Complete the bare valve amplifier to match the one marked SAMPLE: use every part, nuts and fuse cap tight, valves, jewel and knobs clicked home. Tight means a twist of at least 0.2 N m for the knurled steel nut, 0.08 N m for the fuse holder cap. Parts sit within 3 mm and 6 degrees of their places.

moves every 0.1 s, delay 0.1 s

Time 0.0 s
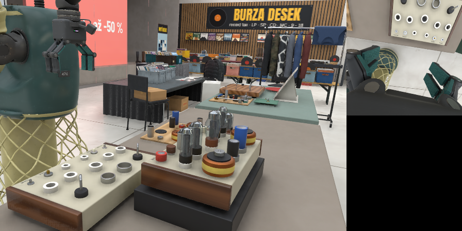C515 R424524459500600500445500416112e339388492

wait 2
Re503497499
Re506494498
R500501501e508491496
Re510489495
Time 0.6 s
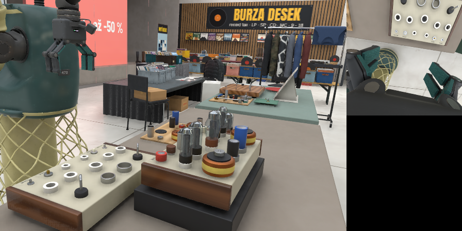C515 R424524459500600500445500416112e340387492

Re512487495
Re513486495
Re514485494
Re515485494
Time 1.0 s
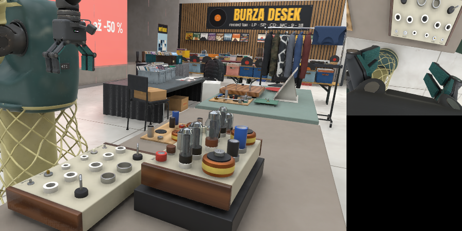C515 R424524459500600500445500416112e344382490

R500500500e514485494
Re514487494
Re512488495
R500499500e511489496
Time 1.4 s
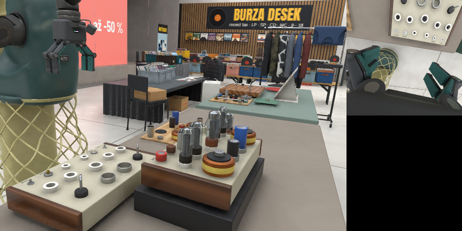C515 R424524459500600500445500416112e350376487

Re509491497
R500499501
R500499501e503497499
hold
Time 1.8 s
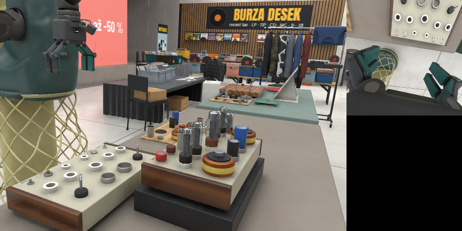C515 R424524459500600500445500416112e354372485

hold
hold
hold
hold
B503500508
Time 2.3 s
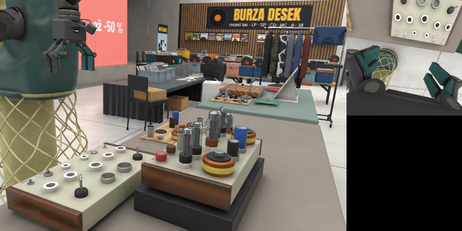C515 R424524459500600500445500416112e355371485

B508500523
R503501501 B514500540
B519501554
B521501562
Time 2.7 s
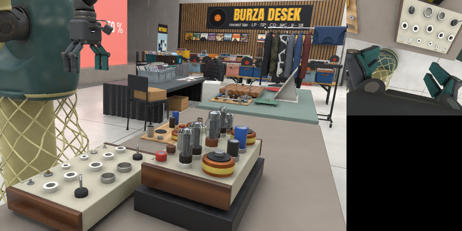C515 R439524465501600500452500412112e364371485

R501499501 B521501563
B520501558
R499499501 B517501547
B511500529
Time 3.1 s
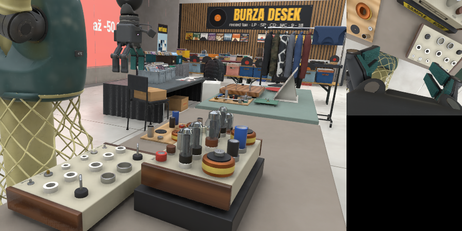C515 R468524481500600500469500405112e391372487

R498499500
R495498498
hold
R501500500
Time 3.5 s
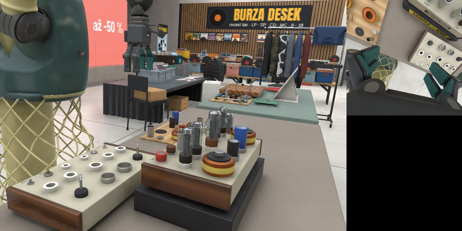C515 R472524484500600500472500404112e399371489

hold
hold
hold
hold
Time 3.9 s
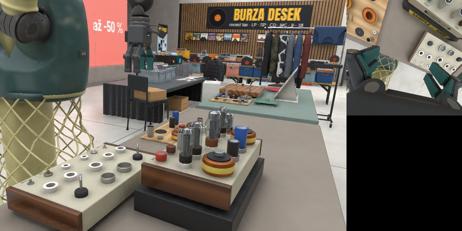C515 R473524484500600500472500404112e399372489

hold
hold
R502502506500498500500
R503504512500497500493
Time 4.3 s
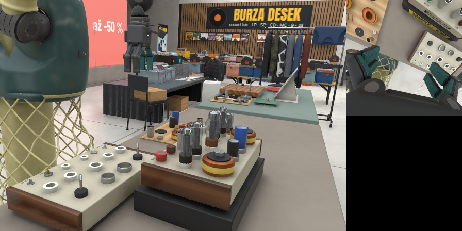C515 R473524484500600500472500404112e399371489

R506507519500495500500
R509509526500493500486
R511513534500491500500
R512515539500489500491
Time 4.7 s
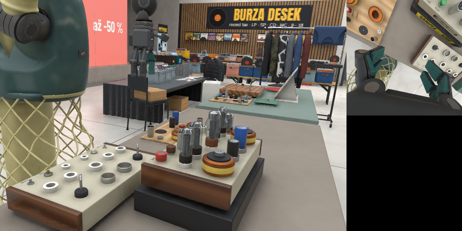C515 R476528493500600500481500402098e404373492

R514517544500487500500
R515518547500487500492
R515520549501487500500
R515520549501486499491
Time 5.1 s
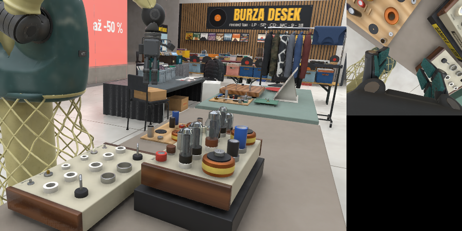C515 R483535512499600499499499400081e416376501

R515520549501486499500
R515520550501486500492e529517522
R515520550500486500500e528518522
R515520549500486499492e526518525
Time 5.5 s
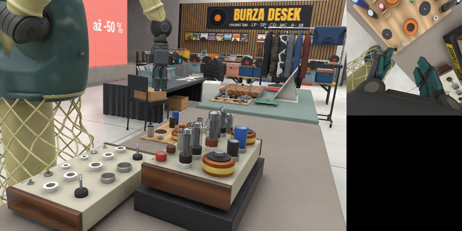C515 R490544534499600499520500402063e429383511

R515520550501486499500e526519527
R515519550501487500495
R515520550501486500500
R515520548501486500500
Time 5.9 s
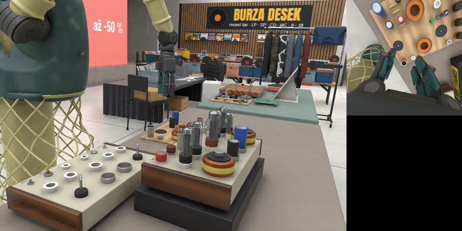C515 R497553555499600499540500408049e441391523

R515519548501486499500
R515519549500487499500
R514520547500487499500
R513521543501488500500e519527519
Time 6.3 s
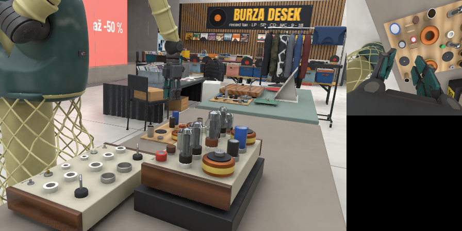C515 R504561576500600499558500418049e451401535

R511523536501490500500e522530508
R509524528501492499500e522531499
R507522520500494499500e520528495
R504519514500496499500e516524494
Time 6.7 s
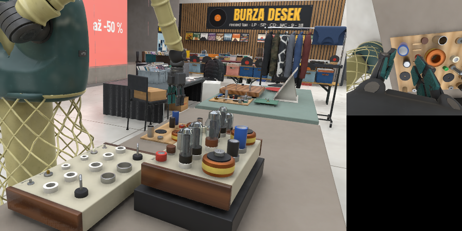C515 R509571590500600500569500428049e460414540

R503514508e511517494
R501511503501499500500e507512495
Re504506497
R500502499
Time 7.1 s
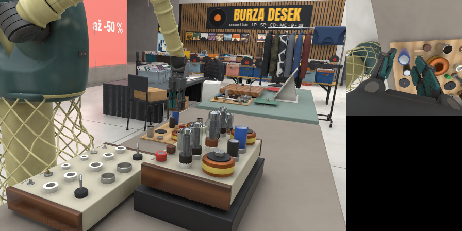C515 R510577593500600500571500430049e465422538

R500500500
hold
R500501500
R499506500e503505499
R499511500e506511496
